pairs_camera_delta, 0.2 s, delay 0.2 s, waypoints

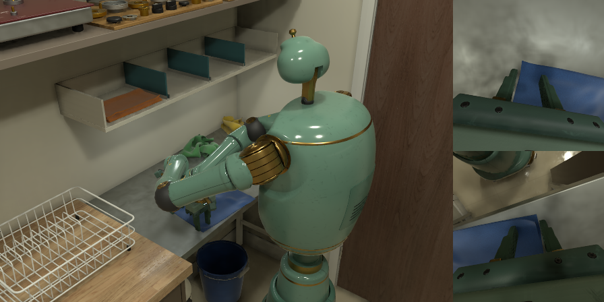R -88 272 1680, 5 86 51, -69 39 -60, 40. L -195 222 1772, -6 81 58, 69 -39 61, 40. Base. Camera 1919, -1 -88 -48

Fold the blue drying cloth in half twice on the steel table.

R: position x=+1 y=+6 z=+3 rotation rx=-0.2 ry=-0.5 rz=+0.1 | L: position x=+0 y=+7 z=+4 rotation rx=-0.3 ry=-0.3 rz=+0.0 | base forward=+0 left=+0 turn_left=+0.0
